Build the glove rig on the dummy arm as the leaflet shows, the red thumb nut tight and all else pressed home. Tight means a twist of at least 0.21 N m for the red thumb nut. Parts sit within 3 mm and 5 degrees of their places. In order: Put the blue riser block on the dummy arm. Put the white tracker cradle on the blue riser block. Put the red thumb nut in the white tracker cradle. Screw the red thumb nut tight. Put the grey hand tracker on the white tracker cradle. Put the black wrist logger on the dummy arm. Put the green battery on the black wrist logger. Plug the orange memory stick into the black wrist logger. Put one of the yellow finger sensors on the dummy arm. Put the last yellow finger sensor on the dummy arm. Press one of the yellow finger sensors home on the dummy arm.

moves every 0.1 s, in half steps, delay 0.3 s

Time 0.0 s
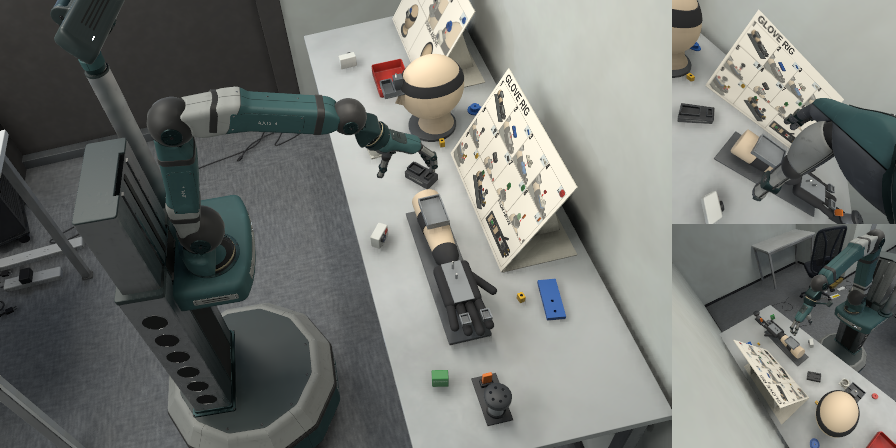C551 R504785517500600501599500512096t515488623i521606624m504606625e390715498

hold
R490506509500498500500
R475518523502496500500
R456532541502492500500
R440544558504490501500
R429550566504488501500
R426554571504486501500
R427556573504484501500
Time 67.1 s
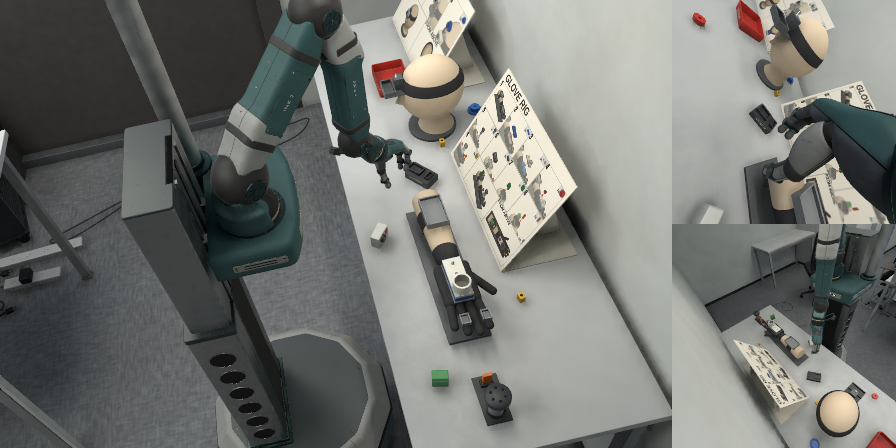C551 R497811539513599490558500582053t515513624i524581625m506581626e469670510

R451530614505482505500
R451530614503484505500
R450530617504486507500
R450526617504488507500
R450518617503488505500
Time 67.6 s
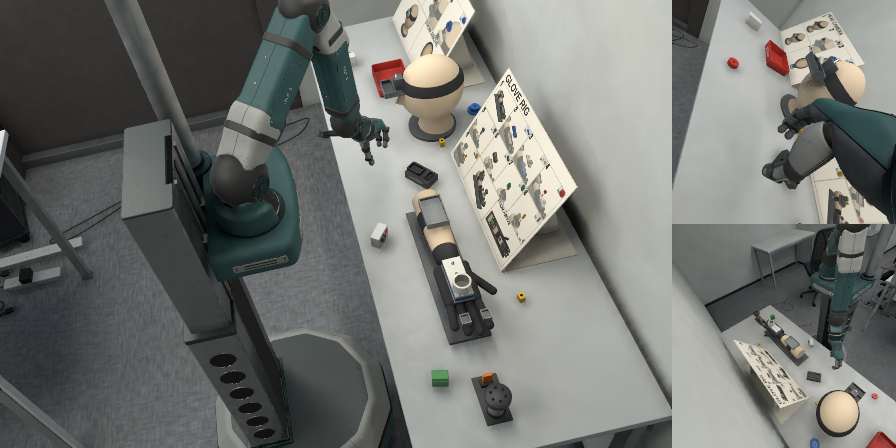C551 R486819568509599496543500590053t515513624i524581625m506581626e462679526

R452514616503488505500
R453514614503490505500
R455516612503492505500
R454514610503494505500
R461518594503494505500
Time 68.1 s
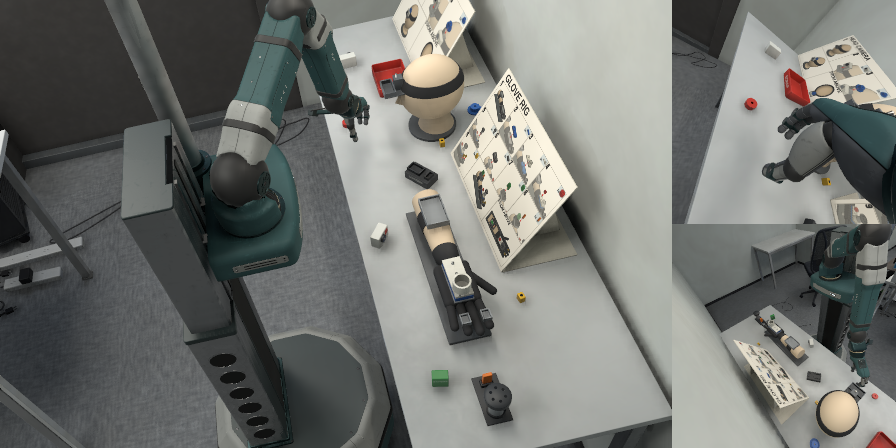C551 R474824598504600498533500594053t515513624i524581625m506581626e453689538

R473528566
R484528535
R493516514
hold
hold
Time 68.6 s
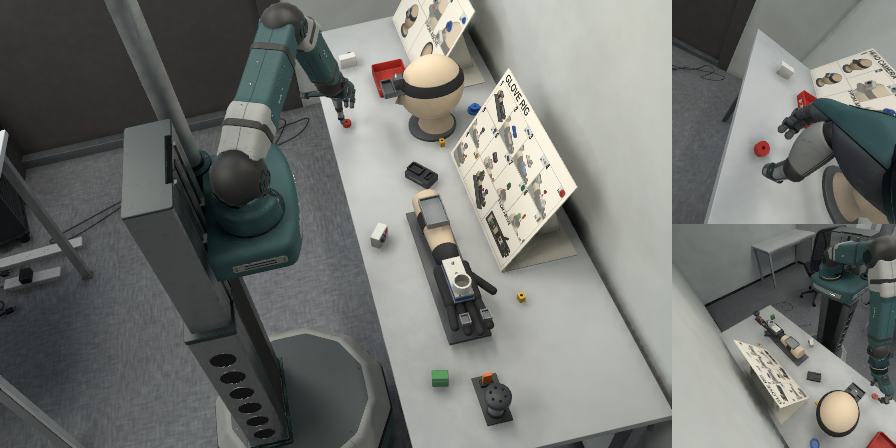C551 R465830621500600499528501596053t515513624i524581625m506581626e447701547

hold
R500500500500500500500
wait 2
R500516502t500503500i500499500m500498499
R501532504t501511499i500495500m500494499
R501538504t500504500i500498500m500497500
R500536502t501512498i500493499m500493499
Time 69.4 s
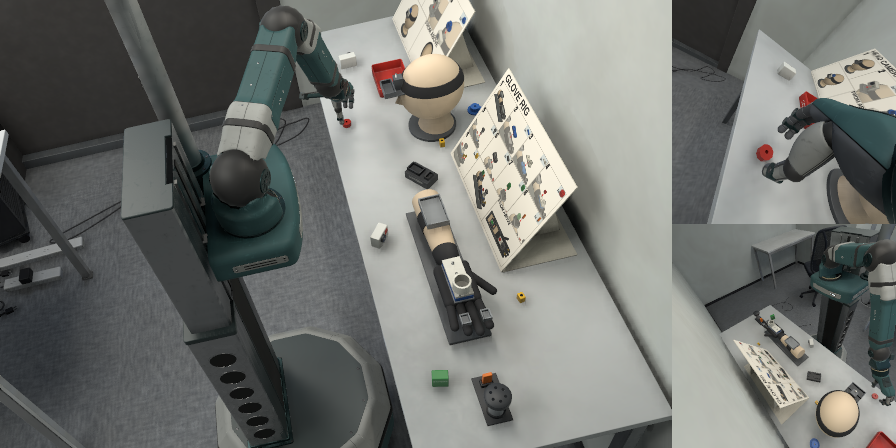C551 R464831622500600500528500596053t515513624i524581625m506581626e447705548

R500530502t500497500i501500500m500501500
R500526502i500501500
R500516502
hold
hold
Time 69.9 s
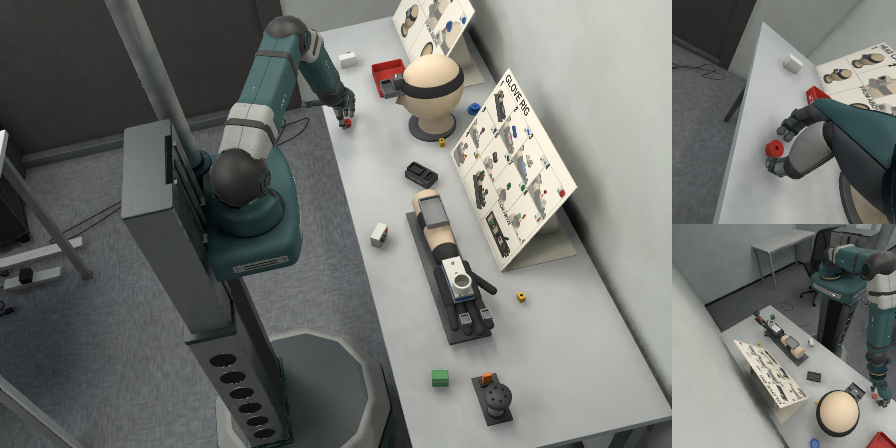C551 R465839623500600500528500596037t516523623i524575625m506574625e447712550

hold
Rt500505500i500495500m500496500
hold
Ri500495500m500496500
Rt500504500i500495500m500496500
Ri500496500m500496500
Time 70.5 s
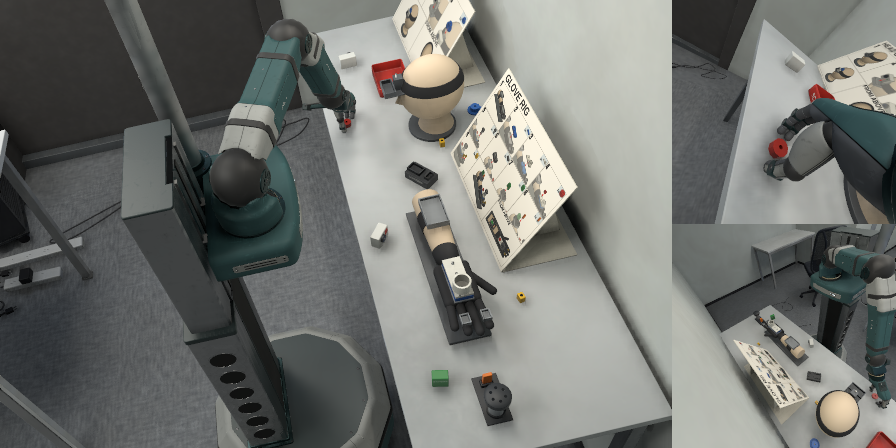C551 R465841623500600500528500596045t515517624i524577625m506577625e447714550

Rt500503500i500495500m500496500
Rt500503500i500495500m500496500
Rt500503500i500495500m500496500
Rt499503500i500495500m500496500
Rt499503500i500495500m500496500
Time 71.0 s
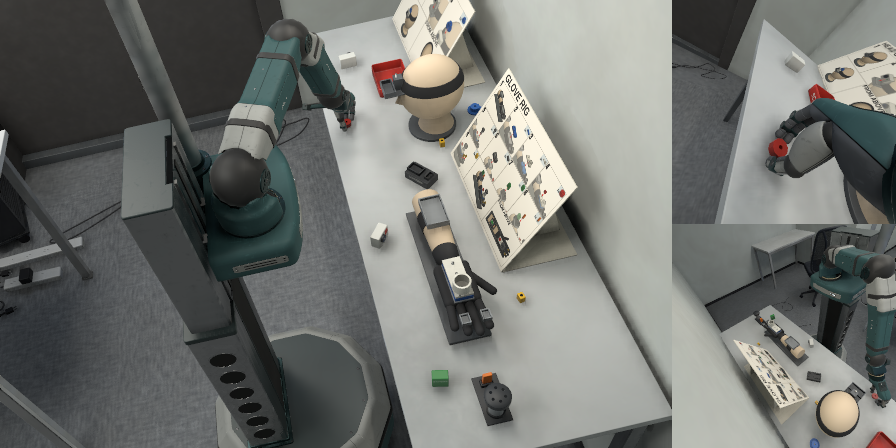C551 R465841623500600500528500596031t516523624i524569625m506570625e447714550

Rt500504500i500495500m500496500
Rt500499500i500501500m500496500
Rt500501500i500499500m500501500
Rt501511497i499494498m500497498
Rt502521494i498489497m500493497
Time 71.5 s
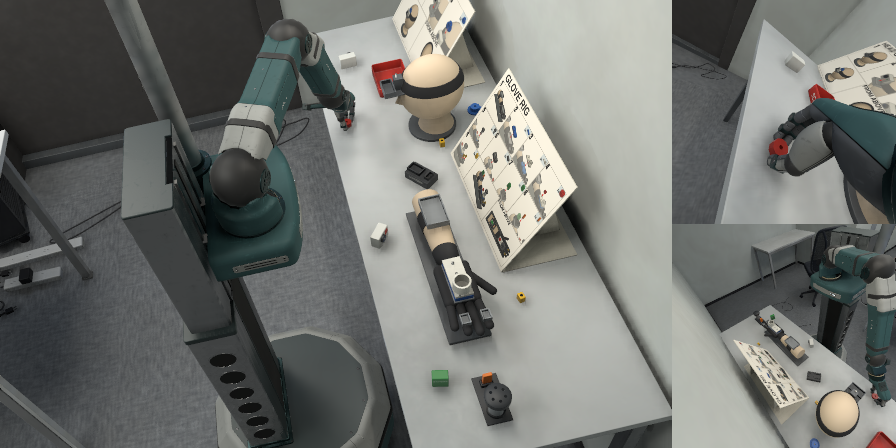C551 R465841623500600500528500596022t515526624i524563626m506564625e447714550

Rt502519495
Rt502518495m499491497
R500486498t502518495i498489497
R501464498
R505436488500502500500t502519494i499489496
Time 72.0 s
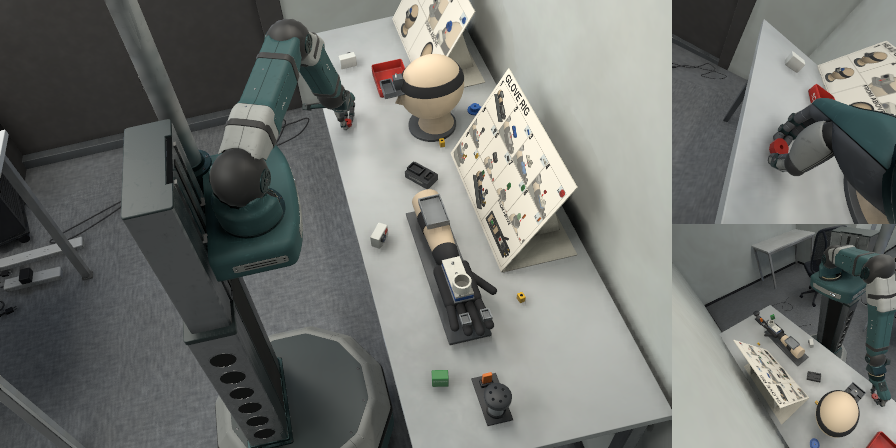C551 R465841623500600500528500596019t515529624i524562626m507564625e447714550

R516414473500504500500
R522402462500506500500t502521493m500491496
R522400456500508500500t503523492i497488496m500489496
R525404449498508500500t503525491m500489495
R531410441498510500500i497488495
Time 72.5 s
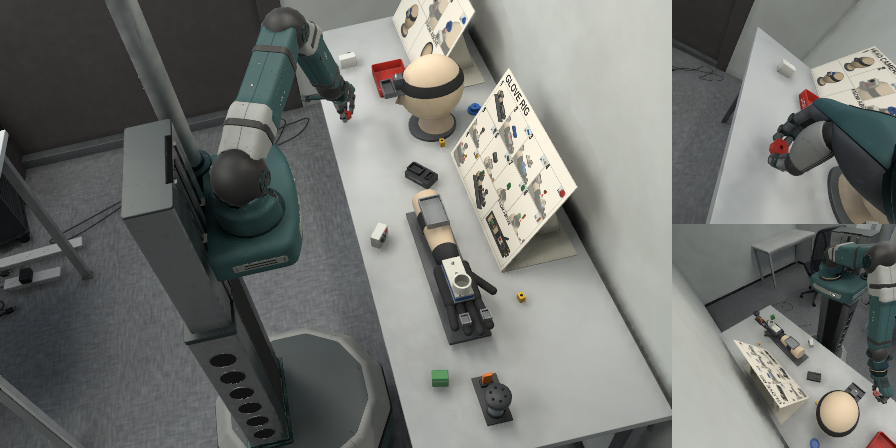C551 R467827620500600501530499595019t515528624i524561625m506563625e448697545

R537420432498512500500t503524492i498487495
R543430420498514500500
R549444412498516500500
R553456405498518500500
R554470401498518500500
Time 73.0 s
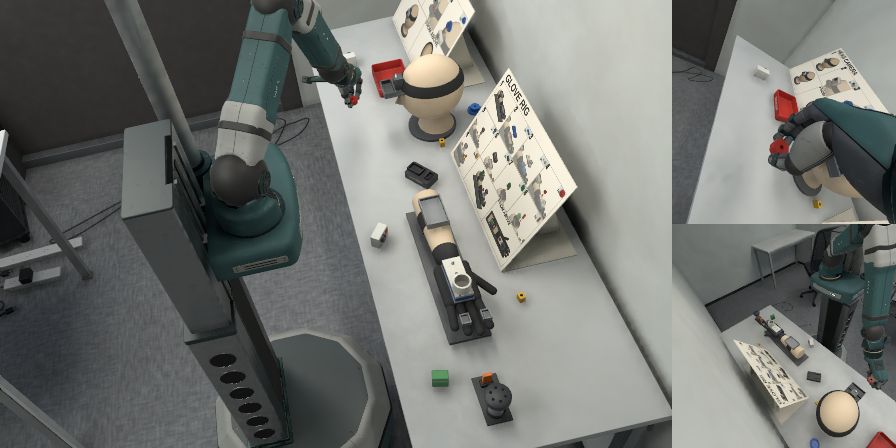C551 R473805607500600501537499593018t515529624i524561625m506563625e449679533

R556480398498520500500
R555494394498522500500
R553508397498522500500
R548518408498520500500
R539520429498516500500
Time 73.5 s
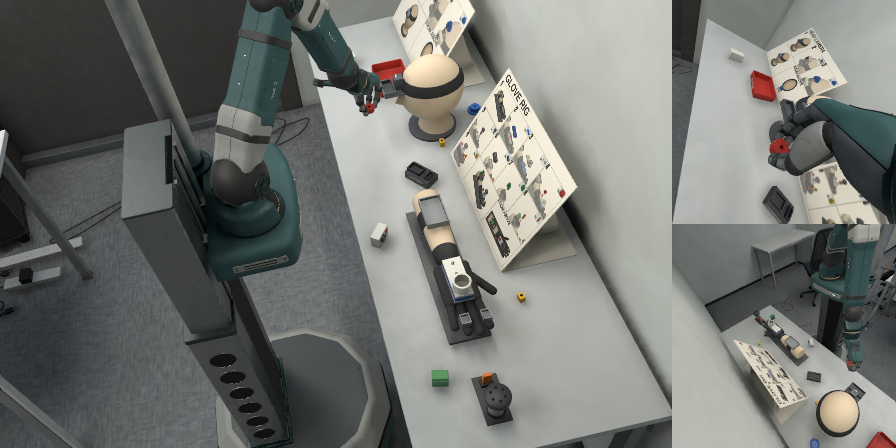C551 R487794580500600501553499585018t515529624i524561625m506563625e453665516

R526516455500510500500
R513508478
hold
R503500497498500500500
hold
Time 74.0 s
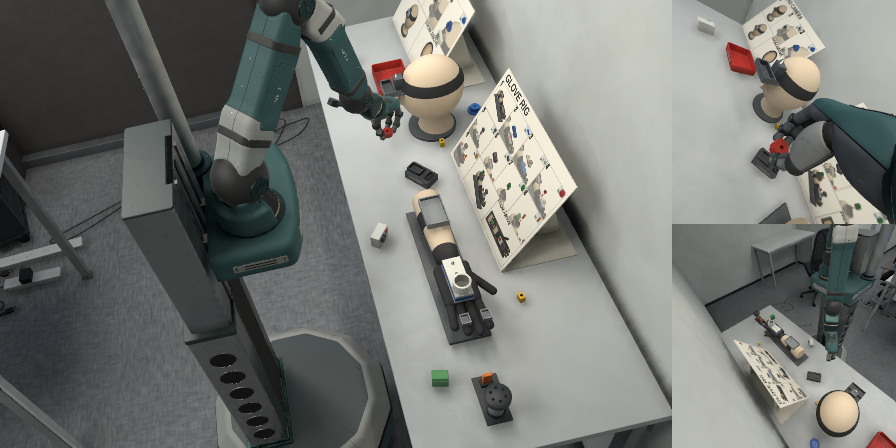C551 R495798563500600501564500576018t515529624i524561625m506563625e458664512

hold
hold
B500500498
B500500491
B500500480
R501500498 B500500467
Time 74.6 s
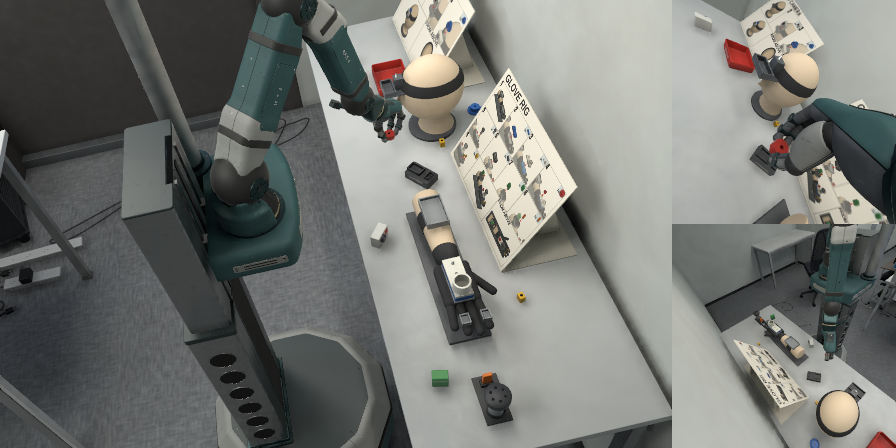C551 R496798562499600500565501576018t515529624i524561625m506563625e458664511

B500500457
B500500448
B500500439
R501500498 B500500432
B500500426
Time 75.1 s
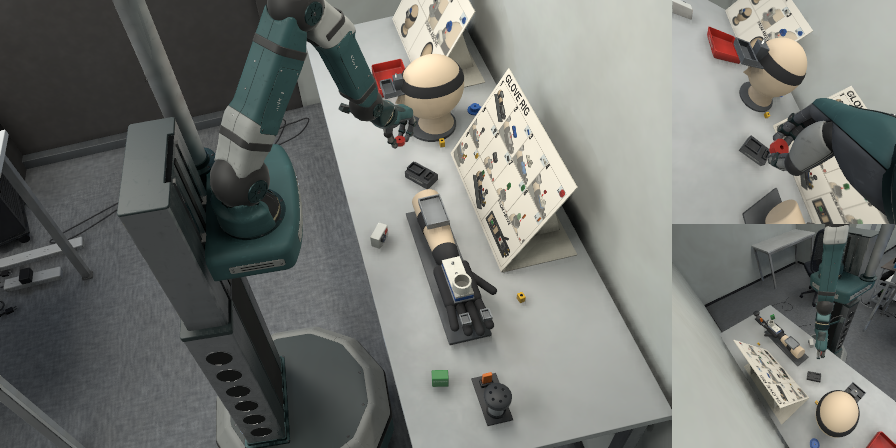C551 R506798552500600500572501569018t515529624i524561625m506563625e464664505

B500500422
B500500419
B500500418
B500500418
B500500419
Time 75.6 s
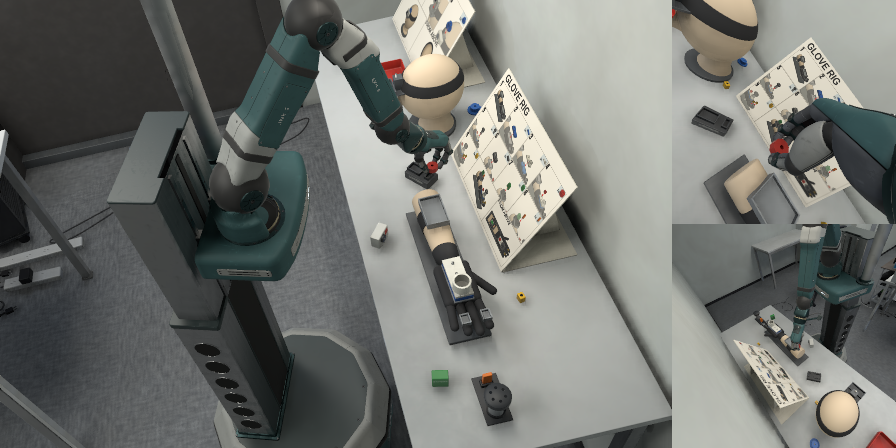C551 R522798527500600500586501550018t515529624i524561625m506563625e470664492

B500500423
B500500428
B500500435
B500500442
B500500450
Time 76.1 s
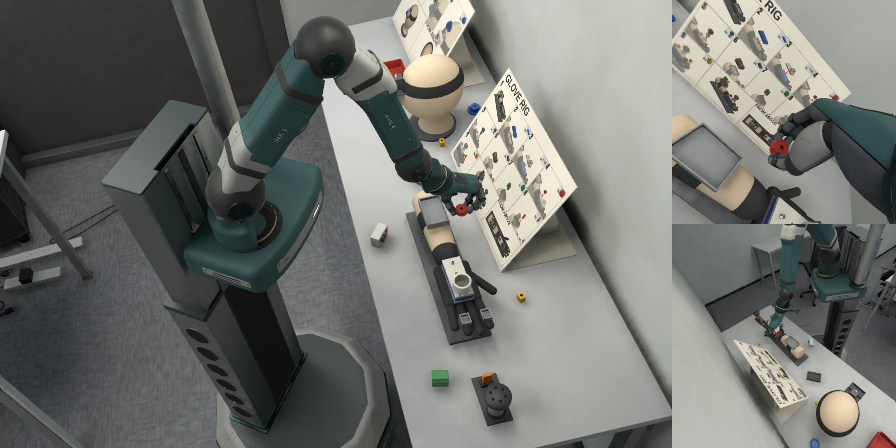C551 R535798491499600500597501523018t515529624i524561625m506563625e475664473

R500498500 B500500460
B500500471
R500500502 B500500483
R499500502 B500500493
hold
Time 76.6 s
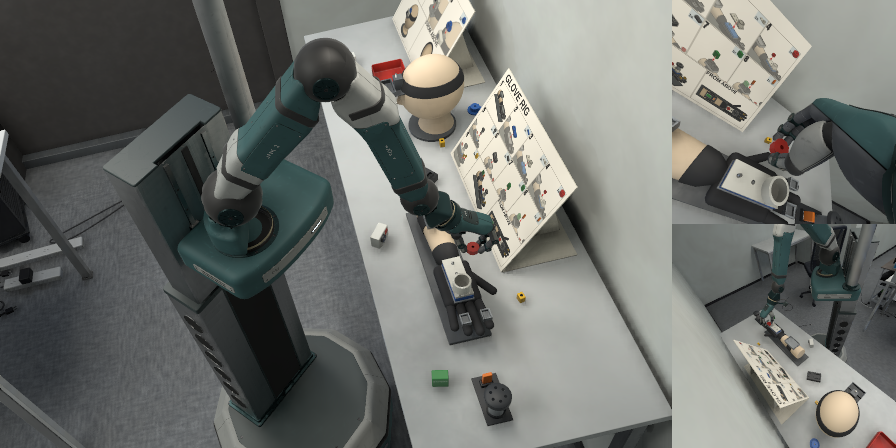C551 R537798466499600500600501503018t515529624i524561625m506563625e475664460

R500500500
hold
hold
R498502500
R488508509500498500500
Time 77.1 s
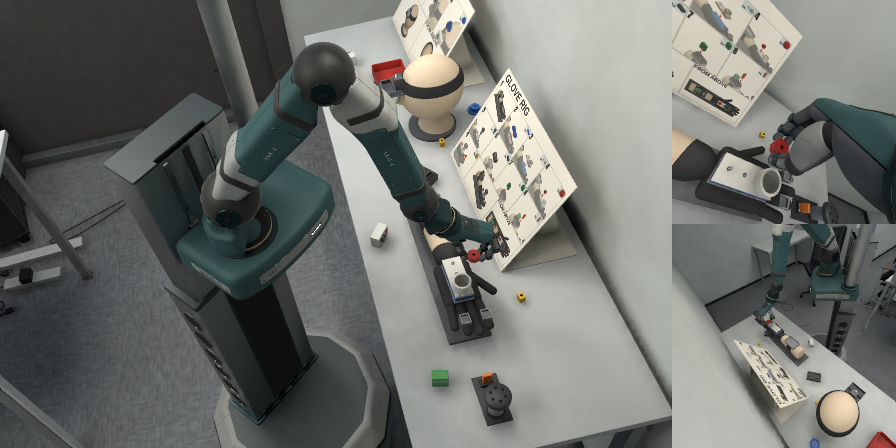C551 R537798462499600500600501500018t515529624i524561625m506563625e474664458

R474518521500494500500
R461530534500492498500
R454540540501490498500
R465542533
R478540520502496500500
R490526509
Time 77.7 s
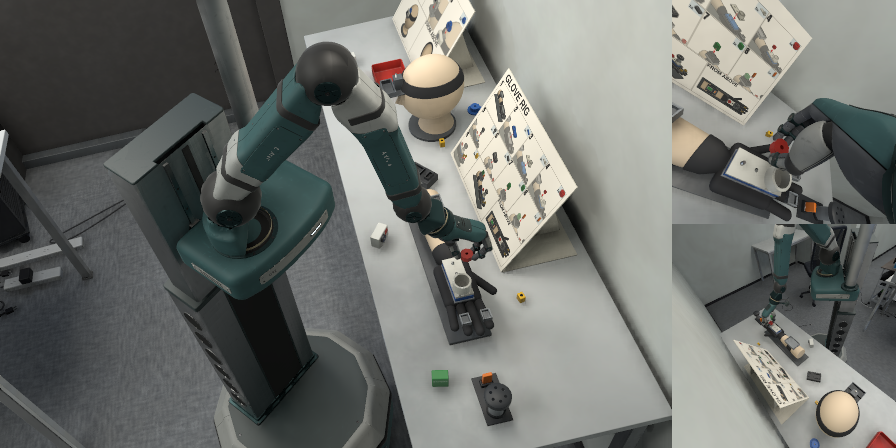C551 R531803467500600500600500505018t515529624i524561625m506563625e477667461

hold
hold
hold
hold
R500502500503504497500
